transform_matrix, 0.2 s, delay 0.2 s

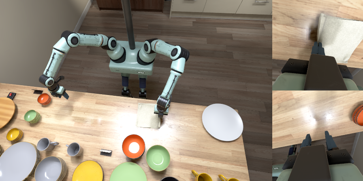R 423 -439 150, 0 0 -100, -5 -100 0, 50. L 437 288 44, 4 -1 -100, -1 -100 1, 3. Camera 842 243 1143, -47 -13 -87, -16 99 -6
right matrix: 0.999 -0.048 0.001 0.423 -0.048 -0.999 -0.002 -0.439 0.002 0.002 -1.000 0.150; gripper: 0.050
left matrix: 0.999 -0.009 0.041 0.437 -0.008 -1.000 -0.011 0.288 0.041 0.011 -0.999 0.044; gripper: 0.003

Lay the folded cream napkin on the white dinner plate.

right matrix: 0.999 -0.048 0.001 0.407 -0.048 -0.999 -0.002 -0.437 0.001 0.002 -1.000 0.160
left matrix: 1.000 -0.009 0.005 0.434 -0.009 -1.000 0.003 0.401 0.005 -0.003 -1.000 0.046; gripper: 0.000
